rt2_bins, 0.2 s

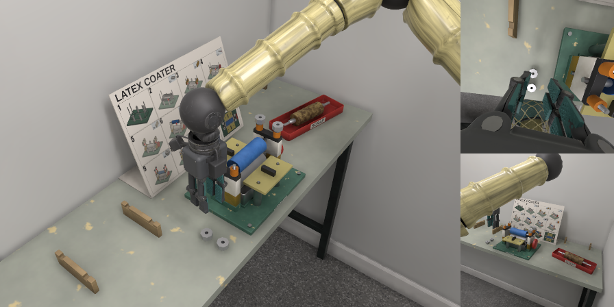R 721 -191 134, 0 -1 -100, -42 -91 1, 35. Base. Camera 432 397 792, 29 -72 -63, -93 -37 0

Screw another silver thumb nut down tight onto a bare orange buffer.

0 129 136 93 126 129 152 175 128 128 128
